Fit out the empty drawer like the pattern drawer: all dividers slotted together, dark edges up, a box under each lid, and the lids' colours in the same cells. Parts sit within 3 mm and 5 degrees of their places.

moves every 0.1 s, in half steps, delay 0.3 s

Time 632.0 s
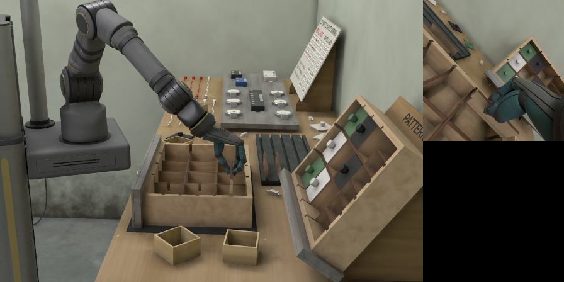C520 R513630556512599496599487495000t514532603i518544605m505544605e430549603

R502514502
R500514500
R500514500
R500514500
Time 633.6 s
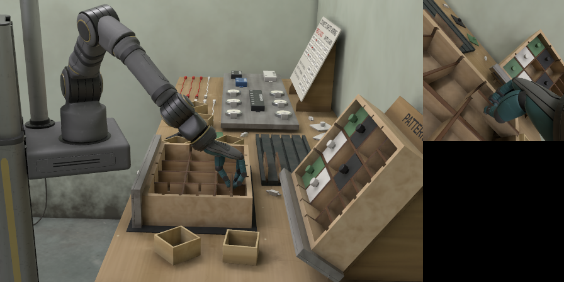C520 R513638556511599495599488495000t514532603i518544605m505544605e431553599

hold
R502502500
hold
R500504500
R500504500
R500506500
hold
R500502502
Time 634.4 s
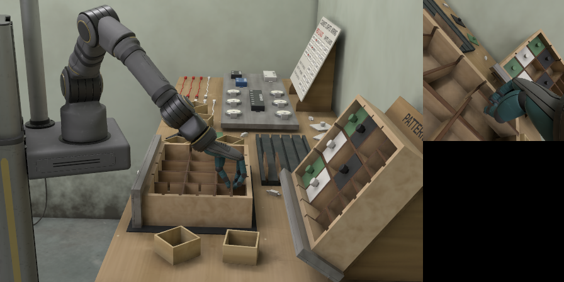C520 R513639556511599495599488495000t514532603i518544605m505544605e432553599

R498500502
hold
hold
hold
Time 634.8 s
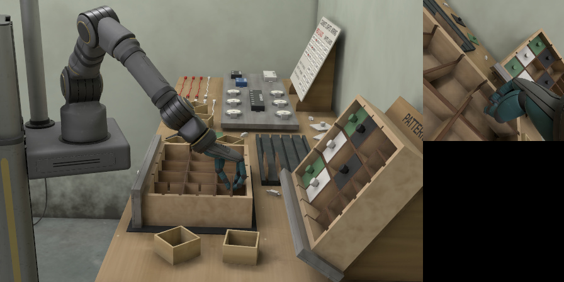C520 R513639556511599495599488495000t514532603i518543605m505544605e432553599

hold
hold
R500498500
hold
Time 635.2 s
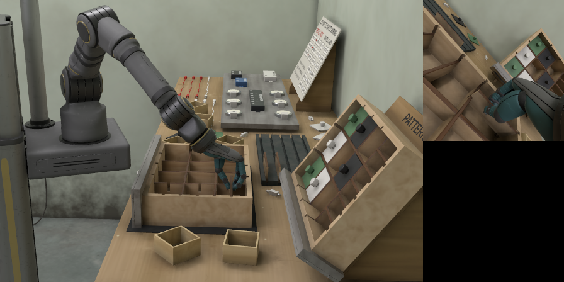C520 R513639556511599495599488495000t514532603i518543605m505544605e431553599

R500500500
hold
R500504500
hold
R500506500
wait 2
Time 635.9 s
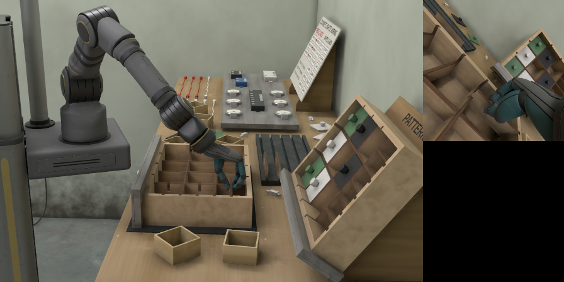C520 R513640556511599495599488495000t514532603i518543605m505545605e431553599

hold
R500500502
hold
hold
R500500502
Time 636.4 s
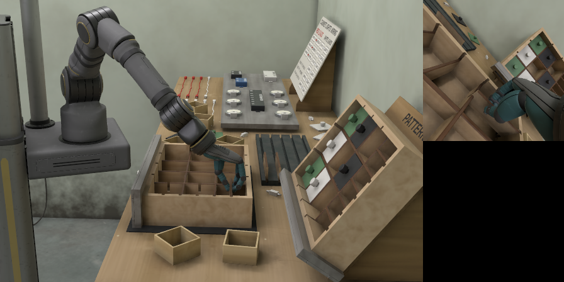C520 R513640556511599495599489495000t514532603i518543605m505545605e431554598

R502504502
R502508502
R502510502
R500510502
R500510502
R500510502
R502510500
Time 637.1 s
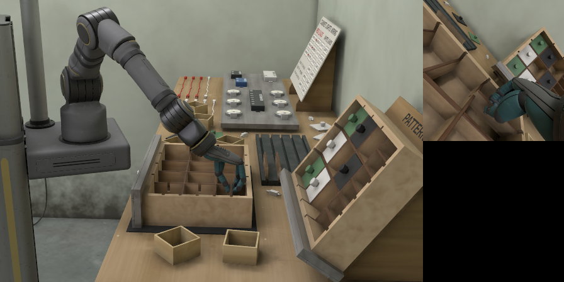C520 R513642556511599495599489495000t514532603i518543605m505544605e432554598

R502510500
R502508500
hold
R502506502
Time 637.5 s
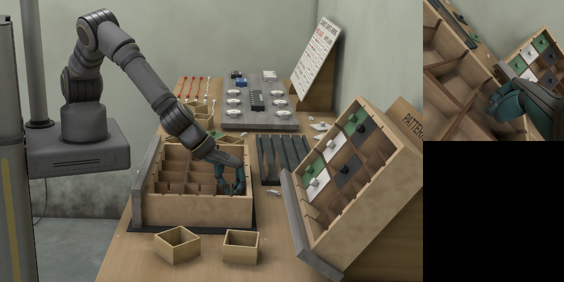C520 R513643556511599495599489495000t514532603i518543605m505544605e432555597

hold
hold
hold
hold
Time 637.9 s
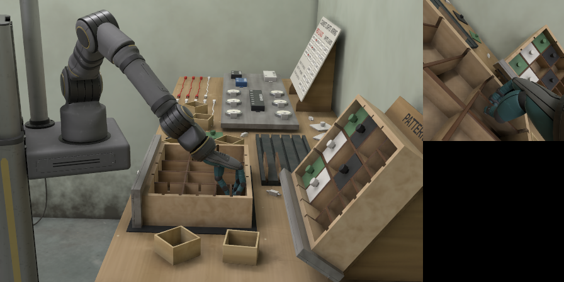C520 R513644556512599495599488495000t514532603i518543605m505544605e431556596

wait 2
R500502502500500492500
R500502502499500486500t507535479i497472481
hold
R500502500
hold
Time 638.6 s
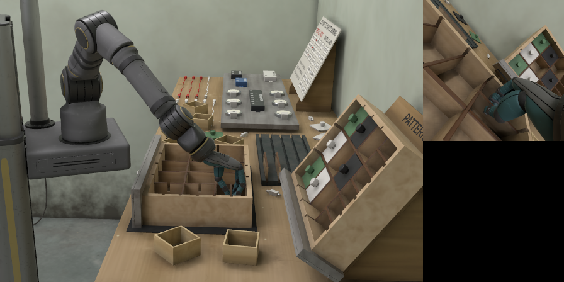C520 R513645556514599495599486495000t514532603i518543605m505544605e431556596

hold
R500500502501500494500t505527486i498478487m500490494
R498498502500500488500t502510497i499492497m500496499
Rt500499500i500501500m499500500
Rt500499500i500501500m499501500
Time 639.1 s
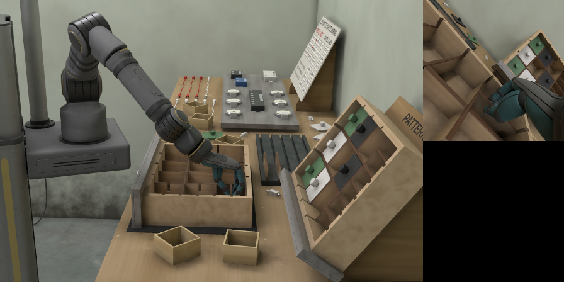C520 R513645556518598495598482495000t514532603i518543605m505544605e427557593

Rt500498499i500501499m500502499
Rt500498499i500502499m500502499
Rt500498500i500503500m500503500
R502496500t500496500i500505500m500504500
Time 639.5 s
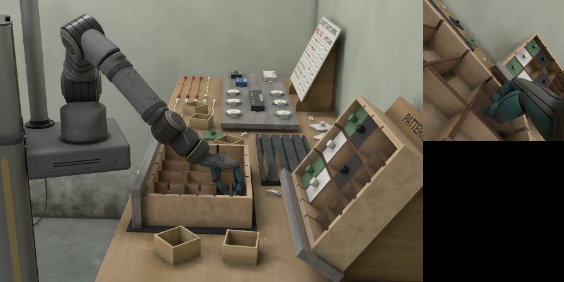C520 R513644556523597495597477495003t513530604i518546606m505546606e423558591

R502484500t500496501i500506500m499505500
R502470502i500505500m499505500
R500450502
R503438506
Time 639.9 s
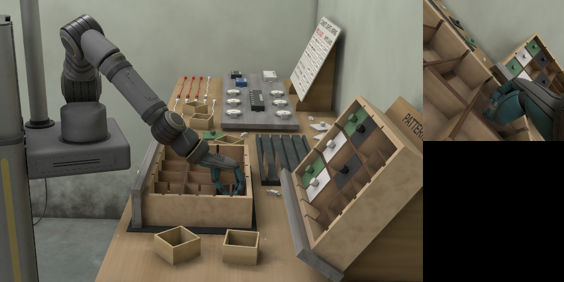C520 R513644556523597495597477495009t513527603i518549605m505549605e423559591

R510432519500500502500
R521436537501500504500m499500500
R533456557501498506500
R542478571501498508500t499500500
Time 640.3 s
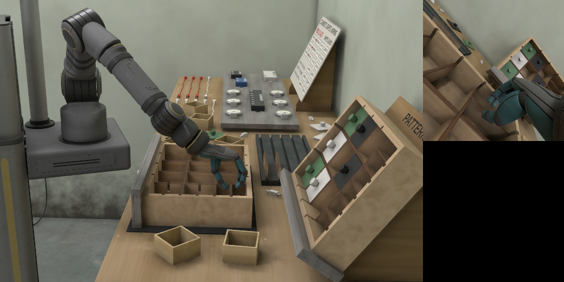C520 R513637556523597495597477495017t513524604i518553605m504554605e424554595

R545494579501500508500
R548500583502500510500
R548500583502500510500
R548500583502498510500
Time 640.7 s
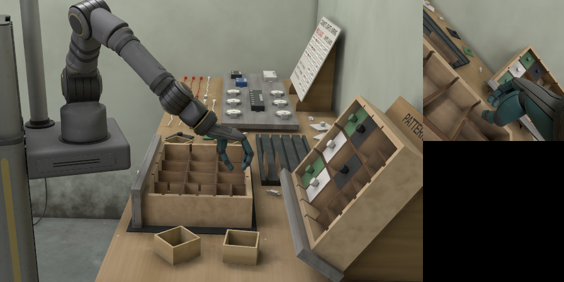C520 R518629564520598495598479495017t513524604i518553605m503554605e427548603

R548500583501500508500
R548500583501500508500
R548502584502500510500
R548502584502498510500
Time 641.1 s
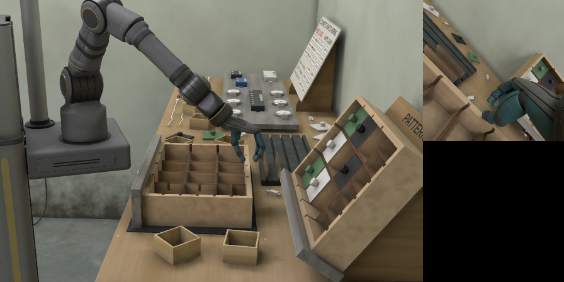C520 R525629578515599497599485495017t512524604i518553605m503554605e433546610

R548502584502498510500
R548500583502500510500
R548500583502500510500
R548500583501500508500
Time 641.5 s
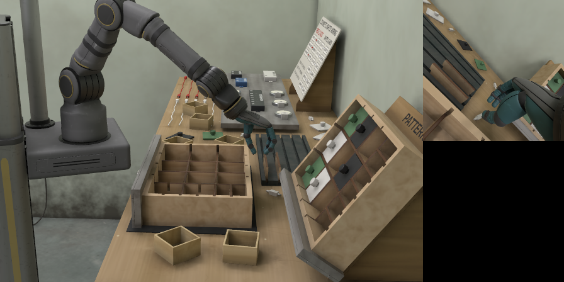C520 R533629592509600498599491495017t512524604i518553605m503554605e441546618

R548506581501500508500
R543514575501500508500
R533534559
R522552539501500504500
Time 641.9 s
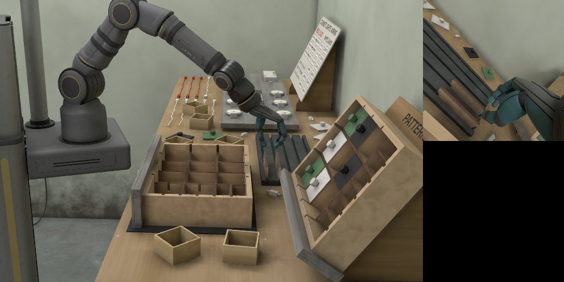C520 R541630607504600499600496496017t512524604i518553605m503554605e448547627

R512556518
R503550507
R500540502
R498534500
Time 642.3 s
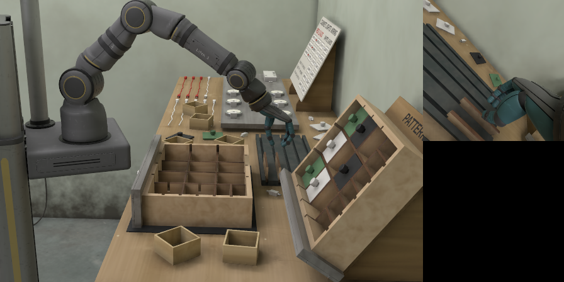C520 R547634618500600500600500496017t512524604i518553605m503554605e454551633

R500528500
R500522498
R500516500
R500512500
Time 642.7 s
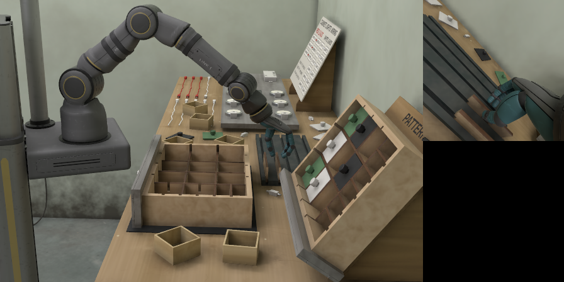C520 R548642619499600500600501496017t512524604i518553605m503554605e457554632

hold
hold
hold
hold
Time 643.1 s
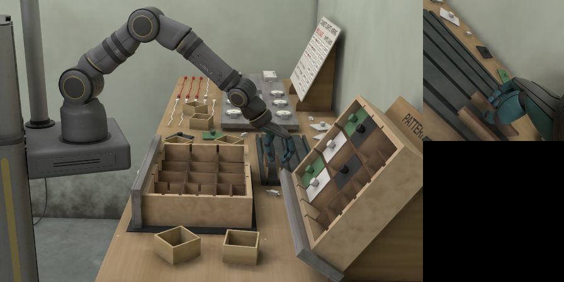C520 R548646619500600500600500496017t512524604i518553605m503554605e458556631

hold
hold
R500498498
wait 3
Rt500502500i500498500m500498500
Rt500504500i500496500m500496500
Rm500496500
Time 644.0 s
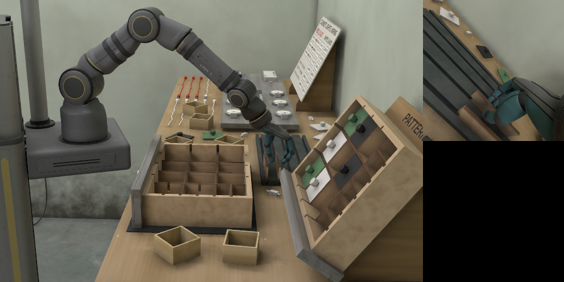C520 R548646618500600500600500496017t512524604i518553605m503554605e458556630

Rt500504500i500496500m500495500
Rt500504500i500496500m500495500
Ri500496500m500495500
Rt500504500i500496500m500495500
Rt500499500i500495500m501500500
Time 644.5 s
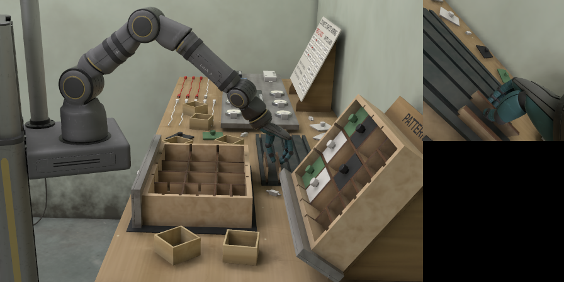C520 R548646618500600500600500496008t513528604i518549605m503549605e458556630

Rt500501500m500499500
Rt502516494i499491496m501494497
Rt504532484i498482490m501489494
Rt506540474i498476484m501486492
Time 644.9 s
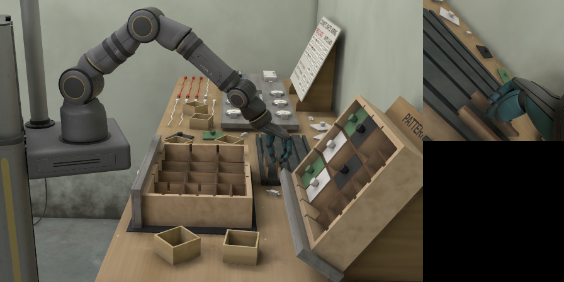C520 R548646618500600500600500496004t512529605i518545606m504546606e458556630

Rt506538475m500486492
Ri498475484
R500498500m501485492
R500488500
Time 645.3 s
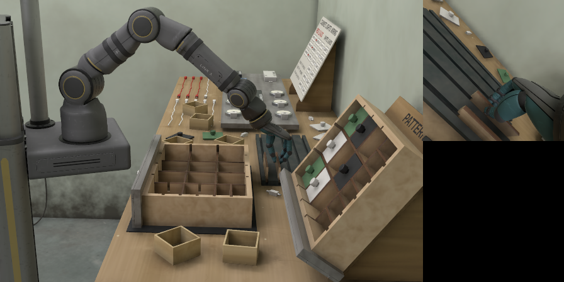C520 R548646618500600500600500496000t513532604i518544605m504545605e458556630

R500472500
R500454500
R500440500
R499430496
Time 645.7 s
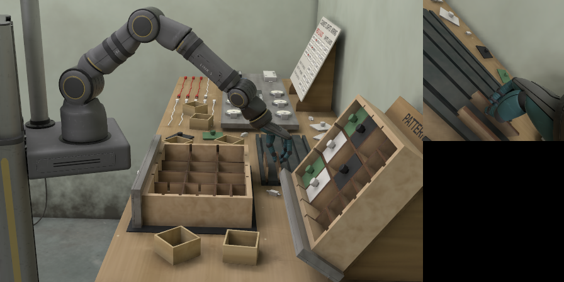C520 R548645618500600500600500496000t512533604i517544605m503545605e458556631

R497422493
R489420486
R479426477500500498500
R467444464
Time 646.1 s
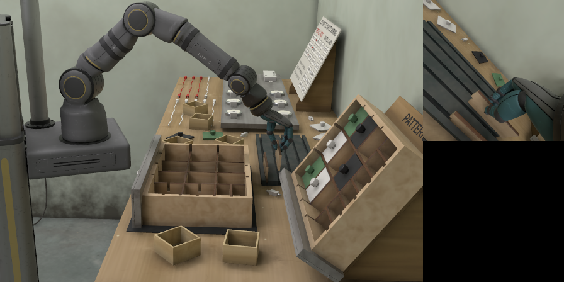C520 R548635618500600500600500496000t512533604i517544605m503545605e455552632

R456466449500500498500
R448484441
R443494437500500498500
R443498437
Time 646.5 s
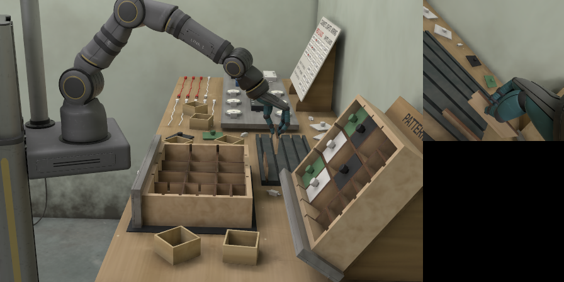C520 R544623614501600500600499496000t512533604i517544605m503545605e449547633

R443498437498500498500
R445498437498500498500
R445498437
R445500437500500498500t506536476m501485490
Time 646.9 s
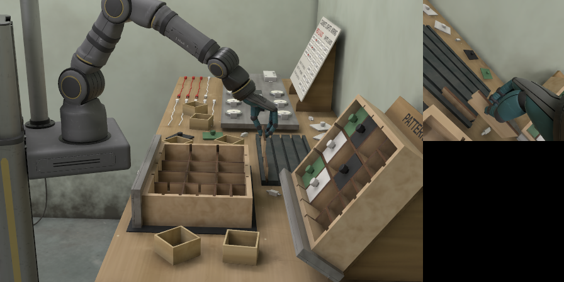C520 R534622603502600500600498496000t512533604i517544605m503545605e442543628

R445500437500500498500
R445500437500500498500
R443500435500500498500
R443498435
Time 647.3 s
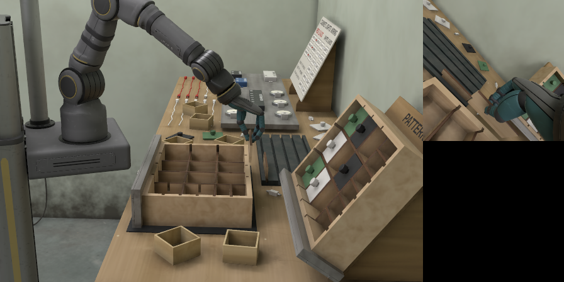C520 R525622592504600499600496496000t512533603i517544605m504545605e436541625

R443496435498500498500
R445498437498500498500
R445498437
R445498437500500498500
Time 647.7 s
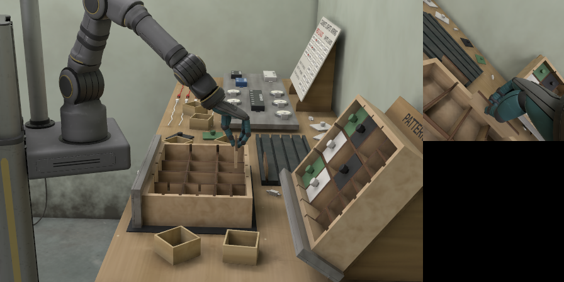C520 R515622581505600498600495496000t512533603i517544605m504545605e431540621

R445498435500500498500
R445500435
R447500437500500498500
R451506444500500498500
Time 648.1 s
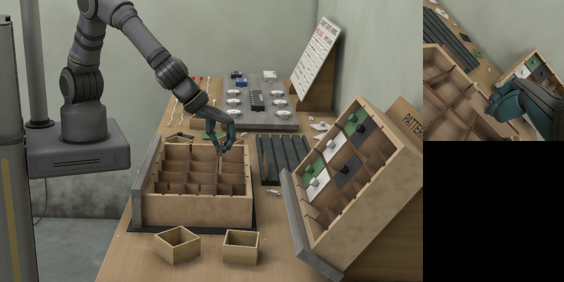C520 R506621570506600498600494496000t512533603i517544605m504545605e428540619

R459514453
R472526469
R487530484
R495522495
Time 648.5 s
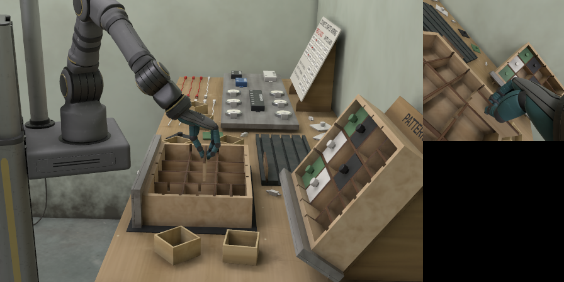C520 R497622559508600497600492496000t512533603i517544605m504545605e426541615

R500512500
R500504500498500498500
hold
hold
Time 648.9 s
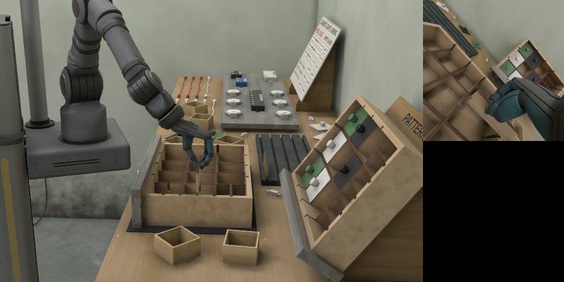C520 R494626556508600497600492496000t512533603i517544605m504545605e426542612

R502498502500500500500
hold
hold
hold
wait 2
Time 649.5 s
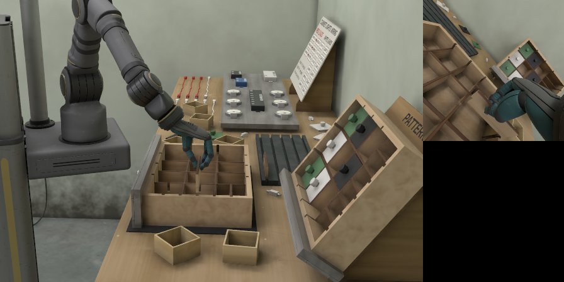C520 R494626556508600497600491496000t512533603i517544605m504545605e426542612

R502500502500500502500
R502502502
R502504502t507536477m500484490
R502504502500500502500
R502504502
R502504502
R502506502
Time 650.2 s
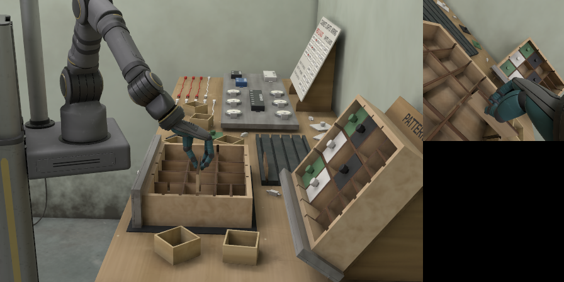C520 R494627556508600497600492496000t512533604i517544605m504545605e426542612

R500506502
R500506500
R500508500
R502510500
